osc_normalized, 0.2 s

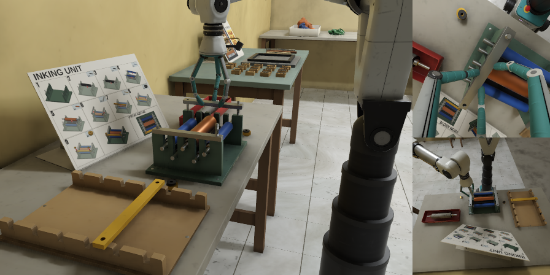R 445 -224 148, 0 0 -100, 8 100 0, 39, tips 0 -10 197, 29 17 201, -29 17 201. Camera 179 836 457, 24 -90 -37, -97 -26 0

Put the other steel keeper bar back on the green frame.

[-0.001, 0.002, -0.024, 0.000, 0.000, 0.000, 0.72, 0.000, 0.000, 0.000, 0.000, 0.000, 0.000, 0.000, 0.000, 0.000]
